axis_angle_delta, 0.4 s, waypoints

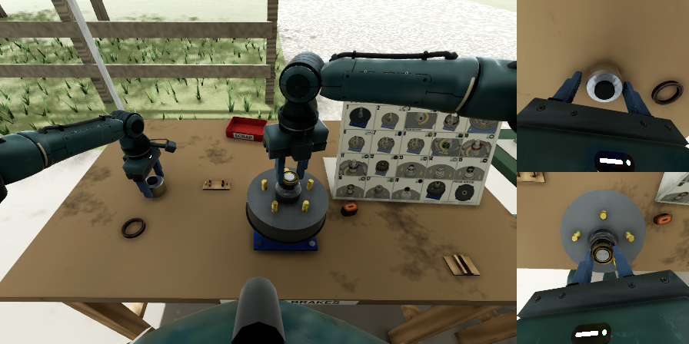R 465 -68 987, 0 0 -100, 25 -97 0, 36. L 587 317 827, 0 0 -100, -100 9 0, 74. Base. Head 0 44. Camera 112 0 1338, 72 0 -70, 0 -100 0

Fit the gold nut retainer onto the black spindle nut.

right position: 0.0 -0.1 0.1; rotation: -0.20 -0.98 0.03 0.1; gripper: 2.5
left position: -0.1 0.0 -0.5; rotation: 0.19 -0.98 -0.07 0.1
base: 0.0 0.0 0.0
